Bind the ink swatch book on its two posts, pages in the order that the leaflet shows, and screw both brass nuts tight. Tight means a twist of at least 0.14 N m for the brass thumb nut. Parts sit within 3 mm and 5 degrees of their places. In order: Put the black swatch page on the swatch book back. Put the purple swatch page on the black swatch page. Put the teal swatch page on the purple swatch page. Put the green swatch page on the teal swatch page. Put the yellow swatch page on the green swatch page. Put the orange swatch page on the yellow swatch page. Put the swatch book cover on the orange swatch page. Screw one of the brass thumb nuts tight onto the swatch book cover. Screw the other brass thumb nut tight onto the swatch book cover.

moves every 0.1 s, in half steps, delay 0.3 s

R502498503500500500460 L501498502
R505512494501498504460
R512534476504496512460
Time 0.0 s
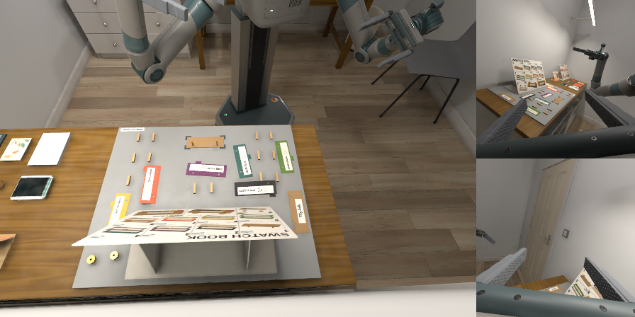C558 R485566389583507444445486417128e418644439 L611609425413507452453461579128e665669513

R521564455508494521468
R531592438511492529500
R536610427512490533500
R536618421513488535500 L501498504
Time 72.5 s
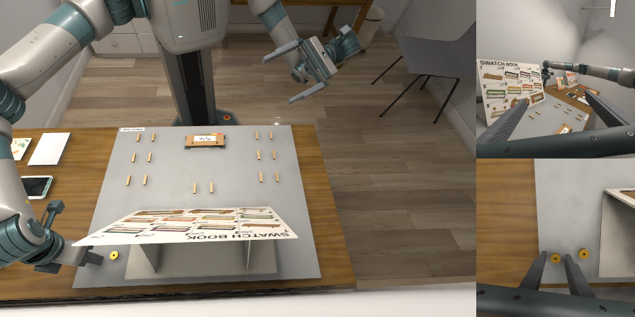C558 R403676271499600500599501487040e361596345 L530609381416507446448461576128e579668472

hold
hold
R500496503499500498474
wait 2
R502498503
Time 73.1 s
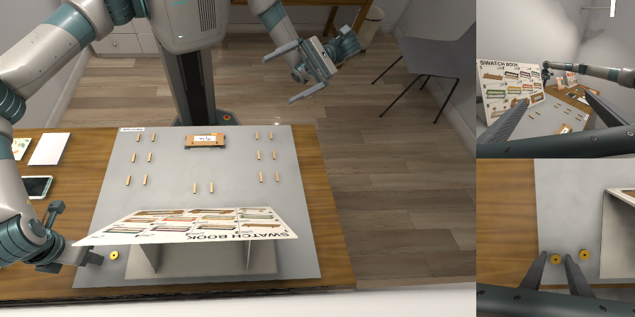C558 R403677271499600500599501487040e361597345 L530609381416507446448461576128e579668472

R502496503
R502484503500500500492
R501468504
R501456504
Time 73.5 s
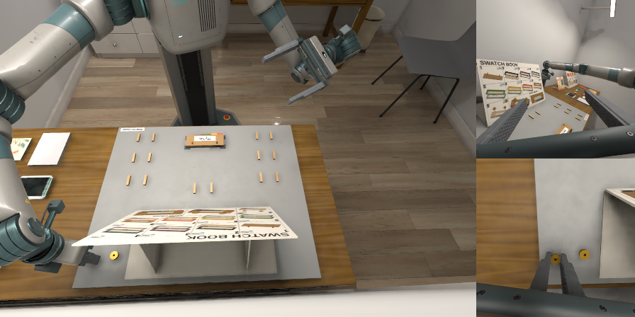C558 R403677272500600500599500487020e361597345 L530609381416507446448461576128e579668472

R501454504
R501466502
hold
R501492502
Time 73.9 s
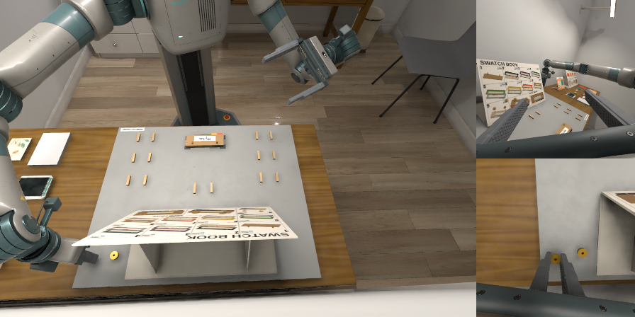C558 R403671272500600500599500487020e360595345 L530609381416507446448461576128e579668472

hold
hold
R499478523500488500500
R499462546500476500500
R505448581500456500500
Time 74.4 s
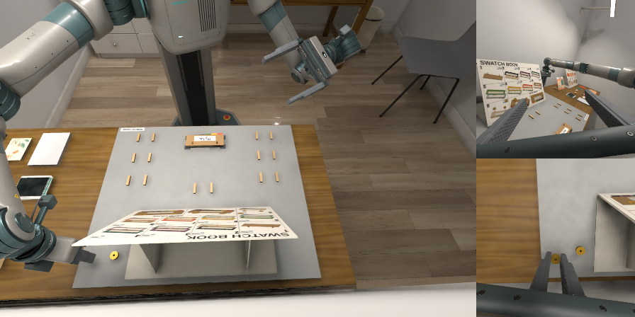C558 R403669272500600500599500487020e360594345 L530609381416507446448461576128e579668472

R514448611500442500500
R524454631501430502500
R533460640503424500500
R544466641503422500500
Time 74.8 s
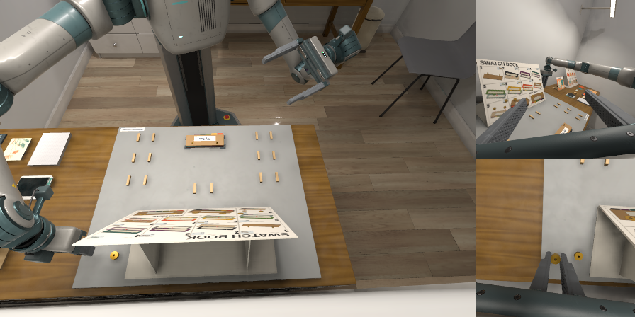C558 R403664279500600499600500503020e351591350 L530609381416507446448461576128e579668472

R554472641503424500500e468486521
R563478640503426500500
R567482639503428500500
R572488638504428499500
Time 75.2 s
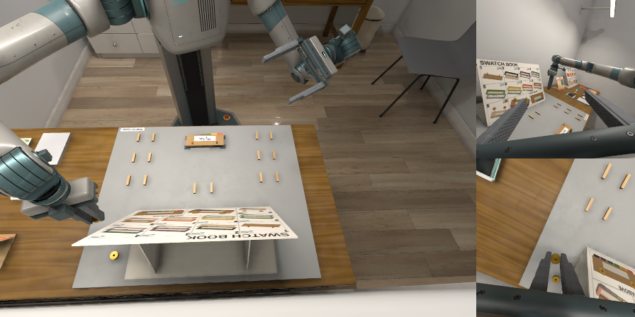C558 R408659298500600499592501538020e344590355 L530609381416507446448461576128e579668472

R576492638503430500500
R583496633503432500500
R587496629503434500500
R594496625503436500500e572496452
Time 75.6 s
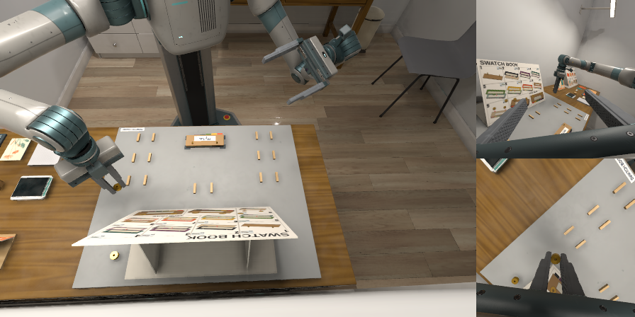C558 R418656320499600499569501572020e341588356 L530609381416507446448461576128e579669472

R596498621503438500500
R602502616502438499500
R607508615502440499500
R612512612502444499500
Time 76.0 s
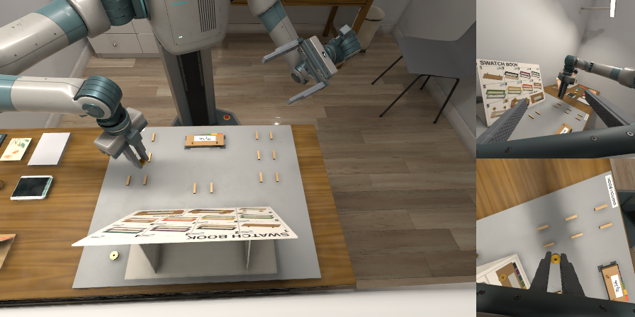C558 R432655341499600499538501592020e348589351 L530609381416507446448461576128e579668472

R611516604502448499500e650516447
R594522587502458499500e632516460 Le499500498
R570526565502468499500
R541522539
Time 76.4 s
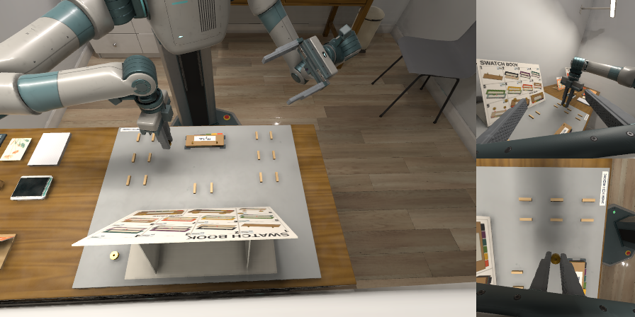C558 R449656359499600499505501600020e367589342 L530609381416507446448461576128e579668472

hold
hold
hold
hold
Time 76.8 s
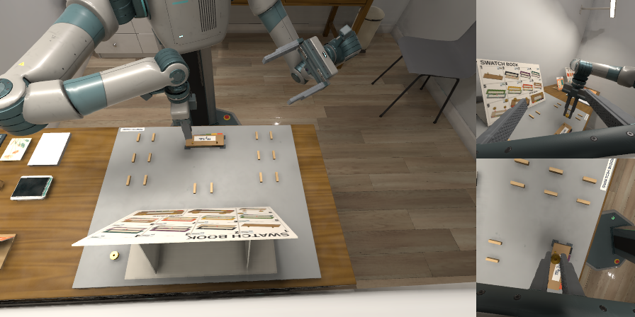C558 R462660371499600500485500599020e386592336 L531609381416507446448461576128e579668472

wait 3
R498500501
hold
R498500501
hold
hold
R499512498
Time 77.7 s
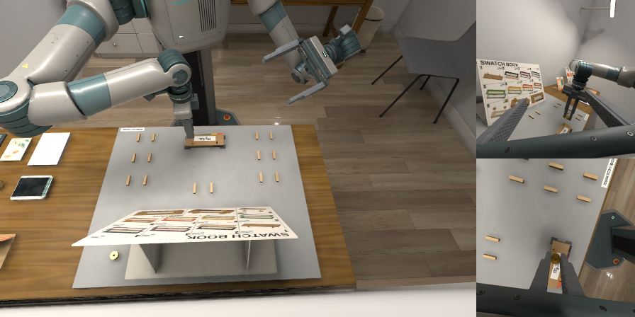C558 R463661371500600500484500599020e387592336 L531609381416507446448461576128e579668472

R499526496
R498540494
R497544492
R496538495
R496526498
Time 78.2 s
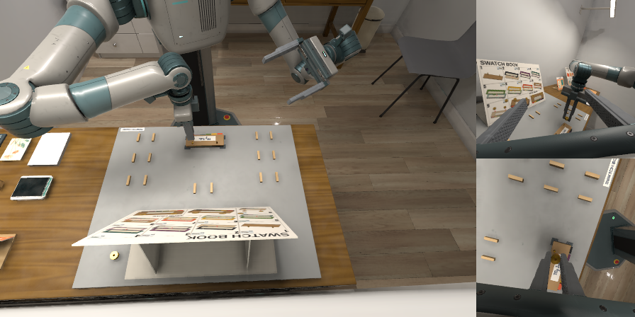C558 R463664371500600500484500599020e386594336 L531609381416507446448461576128e579668472

R498518501
R498514501
R498514501
R498514501
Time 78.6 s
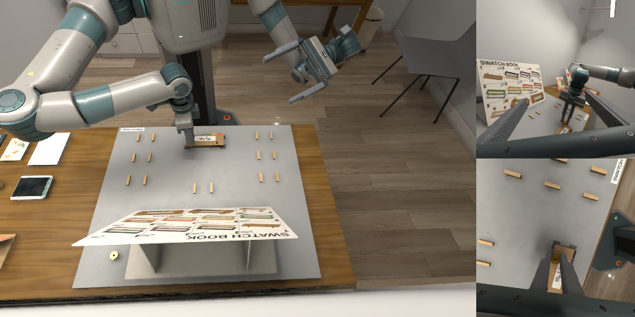C558 R463670370500600500484500599020e385598337 L531609381416507446448461576128e579668472

R498516501
hold
hold
hold
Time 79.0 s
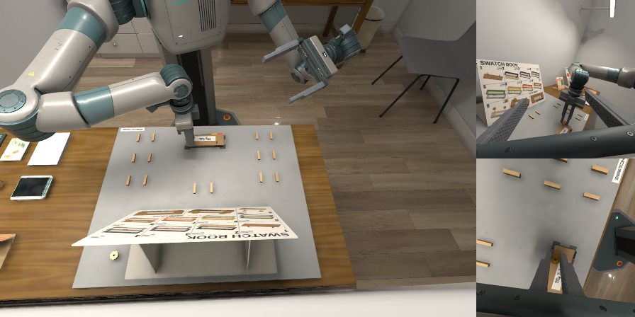C558 R463670370500600500484500599020e385599337 L531609381416507446448461576128e579668472

hold
R498502501
R498490501
R498488501
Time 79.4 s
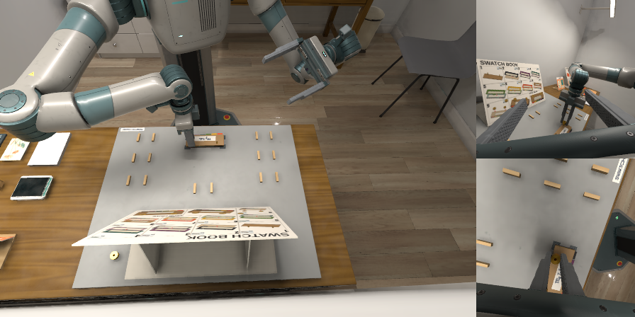C558 R463671370500600500484500599020e385599337 L531609381416507446448461576128e579668472

hold
hold
hold
hold
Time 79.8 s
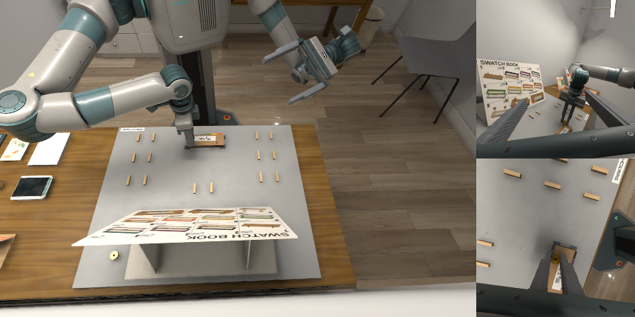C558 R463670370500600500484500599020e385599337 L531609381416507446448461576128e579668472

hold
R500500503
R501504504
R500508507
R501510504
R500510503
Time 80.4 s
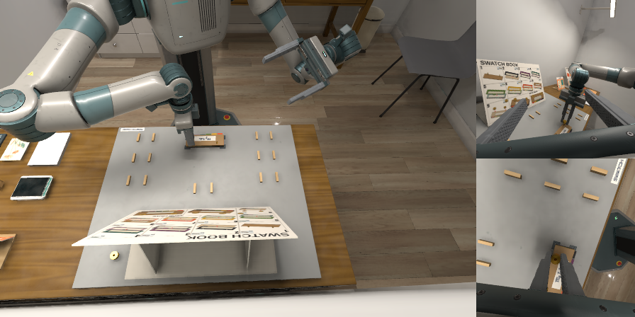C558 R463669370500600500484500599020e385598337 L531609381416507446448461576128e579668472

R500512500
hold
hold
hold
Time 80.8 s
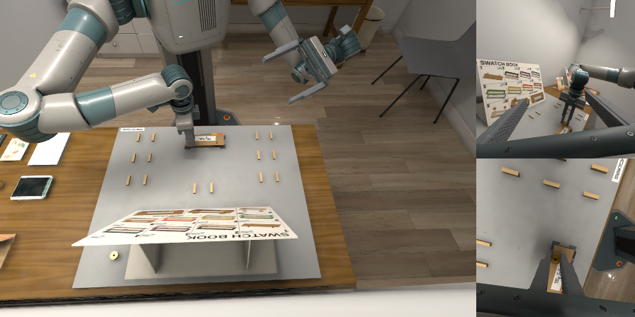C558 R463671370500600500484500599020e385599337 L531609381416507446448461576128e579668472

R500500503500546500500
R500500503500592500500e497506500
R500500503500630500500
R498500504499642498500
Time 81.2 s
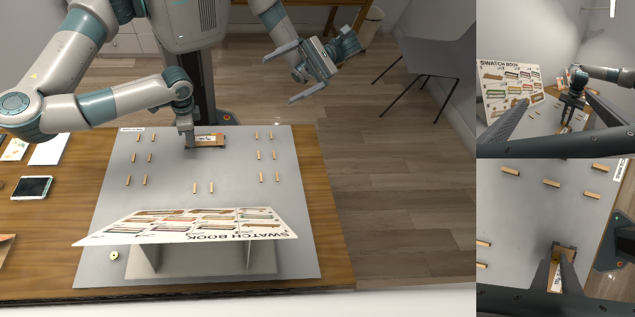C558 R463672370500600500488500599020e385600337 L531609381416507446448461576128e579668472

R499500506499646498500
R501500504499648498500
R501502504502648499500
R501502504502648499500e498518504
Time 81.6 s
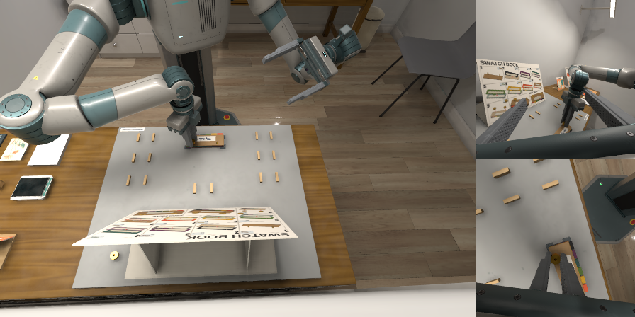C558 R463672370499600499551501586020e386602337 L531609381416507446448461576128e579668472

R502502503500648497500
R502502503499648498500
R502502503499648498500
R502502503499648498500
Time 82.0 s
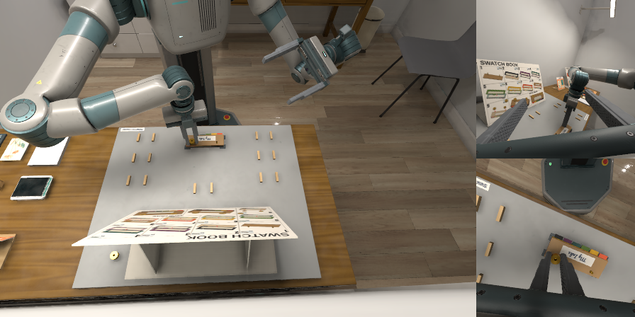C558 R463672371499600500598501520020e386605338 L531609381416507446448461576128e579668472

R501502502499650498500
R501502502499652498500e499522506
R503502500499654498500
R503502500499654498500
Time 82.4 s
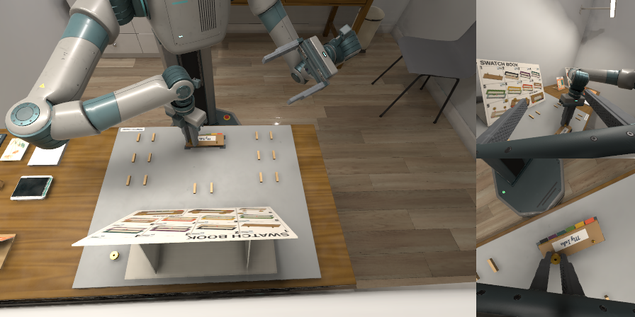C558 R463672371499600500574500433020e386610339 L531609381416507446448461576128e579668472

R503502500499654498500
R502502499499656498500e498526507
R502502499499656498500
R500502500499656498500
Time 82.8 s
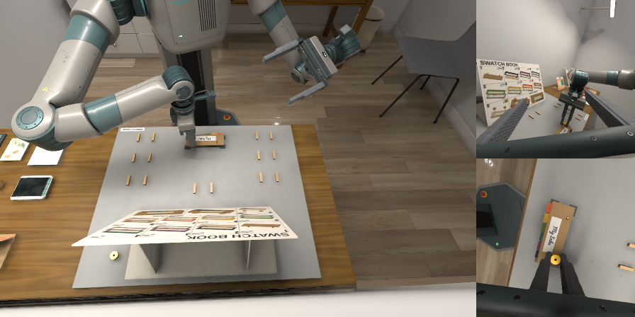C558 R464672371499600500507500400020e386612339 L530609381416507446448461576128e579668472

R500502500500656500500
R500502500498656501500e502524506
R500502500498656501500
R498502501498656501500
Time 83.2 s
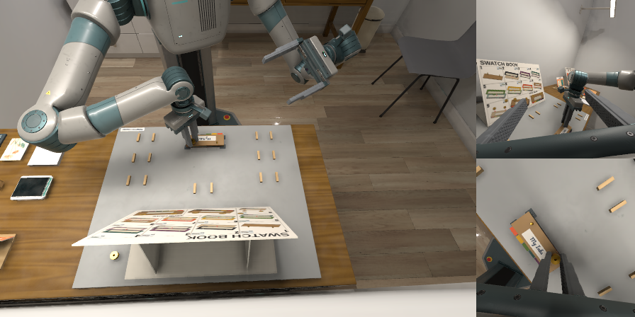C558 R463672370500600500421500439020e385617341 L531609381416507446448461576128e579668472

R498502501498654501500
R498502501498652501500
R498502501498632501500e503524508
R498502501498588501500
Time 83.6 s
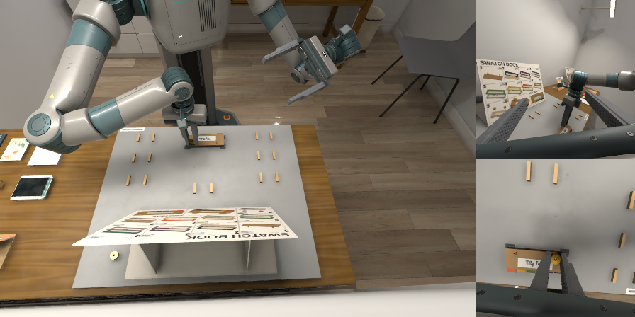C558 R463672370500600501401500511020e385620342 L531609381416507446448461576128e579668472

R498502501498546501500
hold
hold
hold
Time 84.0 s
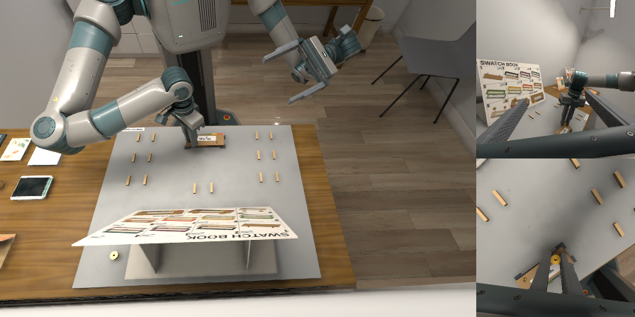C558 R463672370500600500429500571020e386624343 L531609381416507446448461576128e579668472

R498502501500500500514
hold
hold
hold
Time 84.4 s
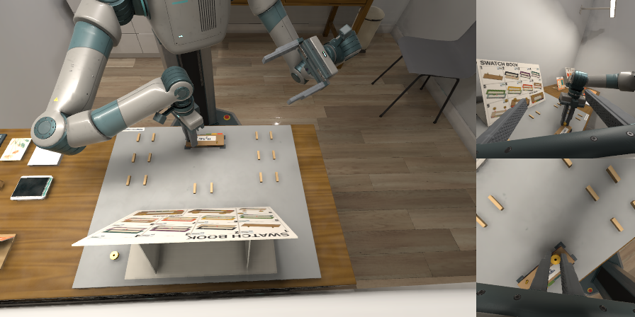C558 R463672370499600500433500574020e386624343 L531609381416507446448461576128e579668472

R500498500500496500500
R501496502500460500500
R502494503500416500500
R501494504500378500500
R500496503500360500500e500472490
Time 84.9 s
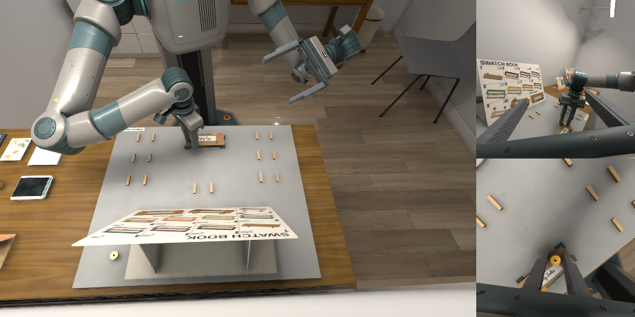C558 R463673370499600500432499573034e386624343 L531609381416507446448461576128e579668472

R498498501500352500500
R500498500502350499500
R500498503502350499500
R500498503502350499500
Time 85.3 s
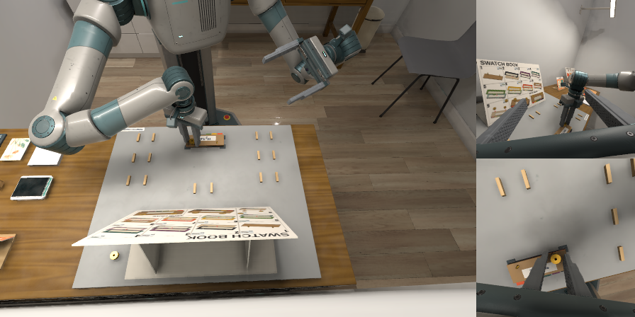C558 R463672371499600500404499526034e386622342 L531609381416507446448461576128e579668472

R500498503502350499500e497472492
R501498502500350500500
R500496500500352500500
R498498501500352500500
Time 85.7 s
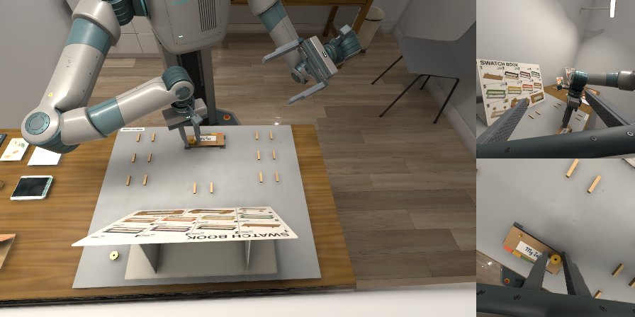C558 R463672371499600500416500445034e386618341 L531609381416507446448461576128e579668472

R498498501502350499500
R498498501502350499500
R498498501502350499500e496476495
R498498501500350500500
